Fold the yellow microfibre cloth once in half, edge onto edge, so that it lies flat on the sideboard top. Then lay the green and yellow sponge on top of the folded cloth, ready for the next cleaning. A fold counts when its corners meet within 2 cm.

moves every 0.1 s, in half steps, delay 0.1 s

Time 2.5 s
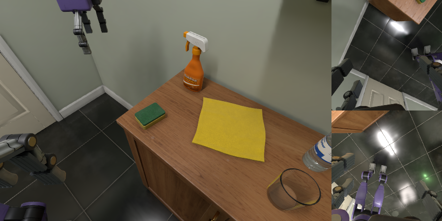C549 R461550250500600500505500400128e435525179 L439570386500600500505500400128e359534398

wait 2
L502504504498496499500
L506508509497490498500e503516502
L512514515495486497500e505524503
L517520518495480497500e508528503
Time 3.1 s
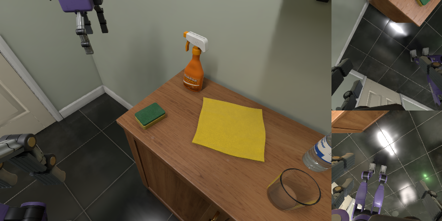C549 R461550250500600500505500400128e435525179 L441572388502600498511497401128e360537398

L521528520492476497500e511536502
L525534520489472498500e516542501
Re500500500 L531542519488468497500e522552499
L541548514487464499500e529560495
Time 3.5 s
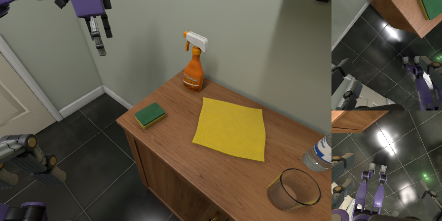C549 R461550250500600500505500400128e435525179 L446579392504599491532490406128e364546399

L546556505486462500500e541558490
L555562495486462503500e550558484
L563566483488464504500e559560478
L571566469489464507500e568554470
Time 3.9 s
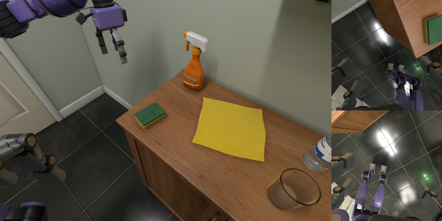C549 R461550250500600500505500400128e435525179 L458592392506598481558481420128e375559395

L578562454490466508500e576548462
L583558439494468510500
L584550425495470511500
L588538416498474511500
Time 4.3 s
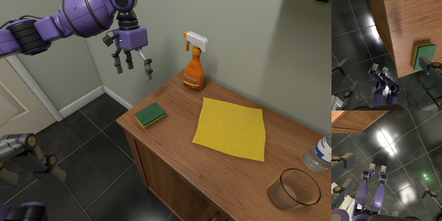C549 R461550250500600500505500400128e435525179 L475605379502597475577483439128e393568385

L586528408504476509500e588506435
L583516401508478510500e584494430
L579504401510480506500e582488426
L572494404511482505500e574482426
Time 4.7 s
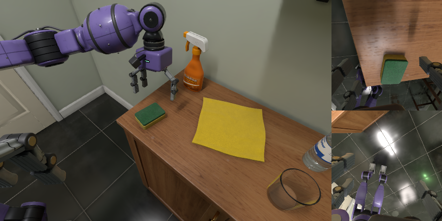C549 R461550250500600500505500400128e435525179 L494609358498598479587492452128e413567369

L566482409514484504500e566472425
L558476416515486502500e557470427
L551470423515486498500e546468437
L541470434515488498500e536470442
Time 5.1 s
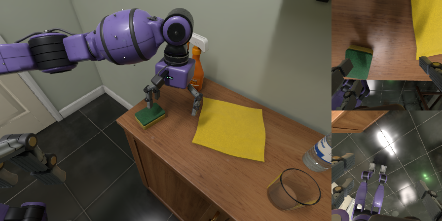C549 R462550250500600500505500400128e435525179 L505605342497599488592498461128e424562356

L535470444514490497500e532470449
L529472454512492496500
L521476466509494496500
L512484477507496497500
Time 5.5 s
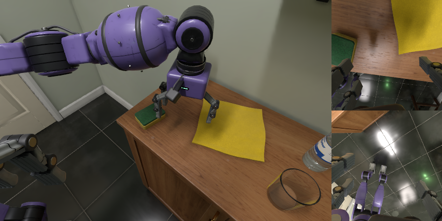C549 R461550250500600500505500400128e435525179 L513598329499600499595500468128e432555343

L506492487
hold
hold
hold
R500502500 L500498500
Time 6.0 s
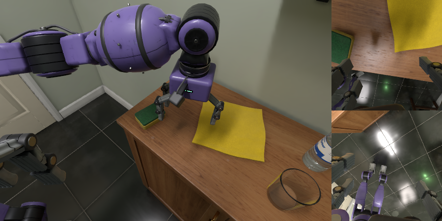C549 R461550250500600500505500400128e435525179 L514597328500600500595500469128e433554341

R500506500
R500510500e501510498 L502498501e502502501
R501514498e503516499 Le503504502
R501520498e504520500 Le502510504
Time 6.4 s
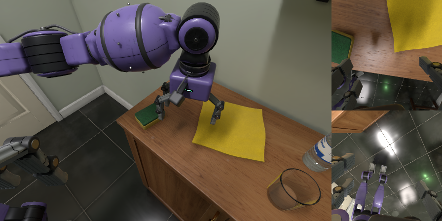C549 R461552250500600500505500400128e436528179 L514597328500600500595500469128e433555341

R500522500e503522499 Le502512504
R500526500e504528500 L498498499e505516503
R502530501e506530499 Le505516503
R500534500e506534499 Le506518501
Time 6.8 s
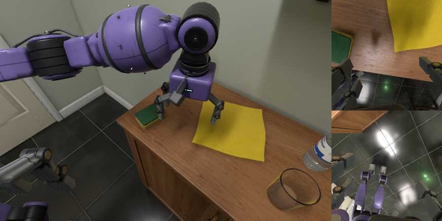C549 R462557250500600500505500400128e436532178 L514597328500600500595500469128e434557342

R500536500e506536499 Le506520501
R500540500e508540498 Le508520503
R500542500e508542498 Le508522503
R500542500e508542498 Le508522503
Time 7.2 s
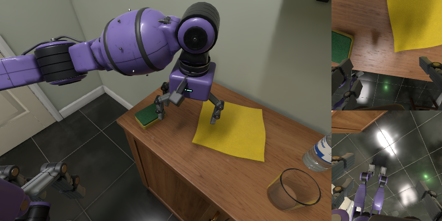C549 R462567250500600500505500400128e438542178 L514597328500600500595500469128e435563343

R500544500e508542498 Le509522501
R500544500e508540498 Le509520501
R502542501e508538498 Le508514505
R500542500e508542498 Le506510509
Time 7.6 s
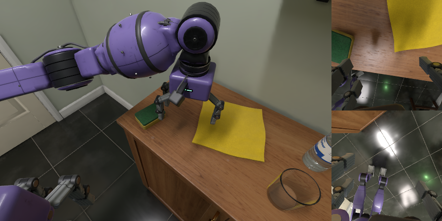C549 R462576250500600500505500400128e440551177 L514597328500600500595500469128e437567344

R500540500e508542498 Le505506510
R500538500e510540499 Le505504510
R500538500e510540499 Le505506510
R500536500e512542500 Le505508508
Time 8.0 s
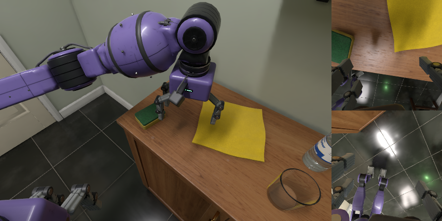C549 R462585250500600500505500400128e442560176 L514597328500600500595500469128e438568346

R500532500e512538500 L500500500e506508506
R500530500e510534499 Le504506505
R498526499e507528500 L500502500e502506504
R498522499e506522499 Le502504501
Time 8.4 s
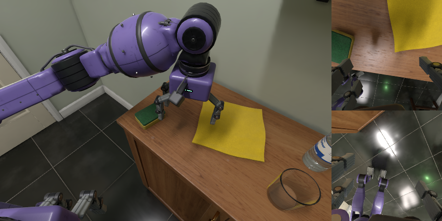C549 R462592250500600500505500400128e444568176 L514597328500600500595500469128e439570347

R500518500e506518499 Le502504501
R500514500e504514500
R500508500 L502504501
hold
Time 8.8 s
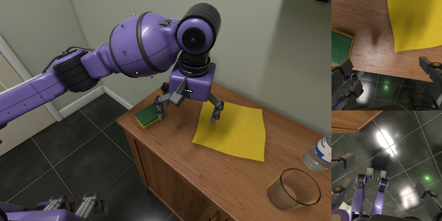C549 R462594250500600500505500400128e445571176 L514597328500600500595500469128e440570347

hold
L500504500
hold
R500502500
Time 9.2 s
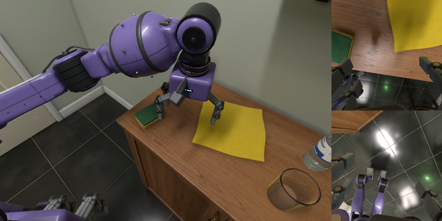C549 R462594250500600500505500400128e445571176 L514597328500600500595500469128e440571347

L500500500500500500460
L512510500500500500460
L527522503499500497460e508492486
L537532504499500497460e508494479
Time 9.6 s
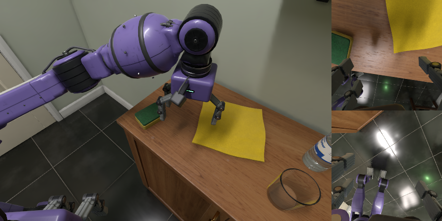C549 R461595250500600500505500400128e445571176 L517599328501600500595499469115e440570346

L541532507499500497460
L540532504499500494460
L540538504499500494460
L537542504500500496460
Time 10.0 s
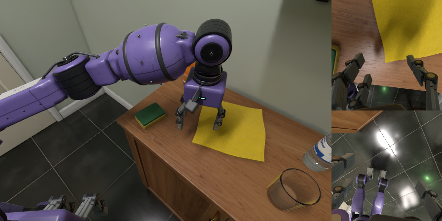C549 R461594250500600500505500400128e445571176 L524606329503600499595497469086e443570340

L534544502500500496460
L527542503500500496470
L520540503
L512534500
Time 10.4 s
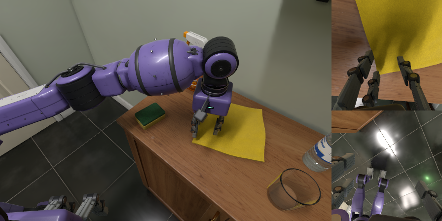C549 R461595250500600500505500400128e445571176 L531615330505600499595495469047e446574334

L506524501500500500500
L502510501
hold
L500504500
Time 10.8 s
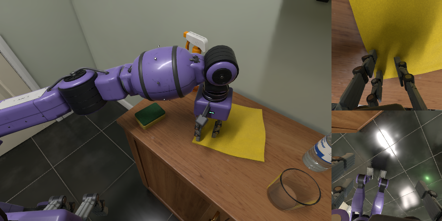C549 R461594250500600500505500400128e445571176 L532619330505600499595495468034e446576332

hold
hold
L498504499500502500500
L492506497500504500500
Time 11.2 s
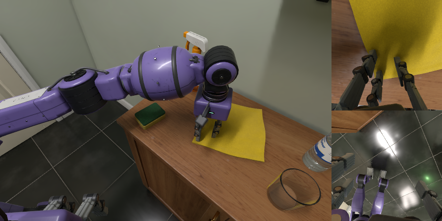C549 R461595250500600500505500400128e445571176 L532619330505600499595495468034e446576333

L479506492501508503500
L464506487501514506500
L450506485500520504500
L440506486501524503500e468514577
